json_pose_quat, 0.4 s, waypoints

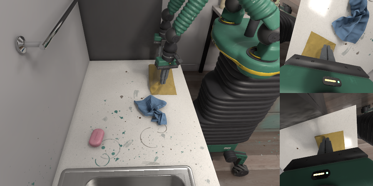R 484 -104 994, 9 0 -100, -99 5 -9, 2. L 496 147 994, 10 0 -100, 96 25 9, 2. Base. Camera 643 957 1642, -2 -74 -67, -100 3 0
{"right": {"position": [0.484, -0.104, 0.994], "rotation": [0.032, -0.690, 0.722, -0.033], "gripper": 0.002}, "left": {"position": [0.496, 0.147, 0.994], "rotation": [0.038, 0.612, 0.790, 0.030], "gripper": 0.002}, "base": [0.000, 0.000, 0.000]}

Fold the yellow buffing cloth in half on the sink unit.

{"right": {"position": [0.424, -0.097, 0.952], "rotation": [0.042, -0.683, 0.728, -0.040], "gripper": 0.000}, "left": {"position": [0.441, 0.155, 0.952], "rotation": [0.048, 0.576, 0.815, 0.035], "gripper": 0.001}}
